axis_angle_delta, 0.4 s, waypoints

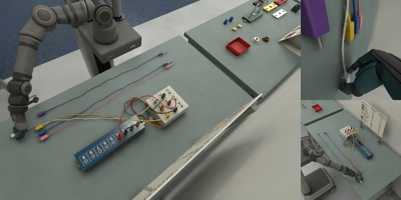R 324 -615 10, -3 -71 -71, 100 -4 -1, 14, tips 12 21 104, 13 58 105, 5 37 63. Base. Camera 804 -329 747, -33 36 -87, 62 78 10

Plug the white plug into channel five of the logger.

position: -0.1 0.0 -0.2; rotation: 0.77 0.63 -0.07 0.2; gripper: 0.0; thumb: 0.2 2.2 -0.6; index: 0.3 -2.0 -0.6; middle: 0.0 0.0 -0.3
base: 0.0 0.0 0.0
